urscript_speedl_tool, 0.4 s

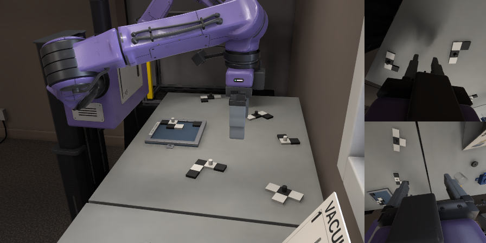R 108 306 638, 0 100 0, -24 0 -97, 94. L 242 466 1353, 0 100 0, 31 0 -95, 36. Base. Camera 1423, -2 43 90, 100 4 0

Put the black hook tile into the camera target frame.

speedl(in_tool([0.000, 0.000, 0.000, 0.00, 0.00, 0.00]), a=5) # right
rq_move(0) # right
speedl(in_tool([-0.004, 0.087, 0.001, 0.00, 0.00, -0.09]), a=5) # left
rq_move(158) # left
set_base([0.000, 0.000, 0.000])
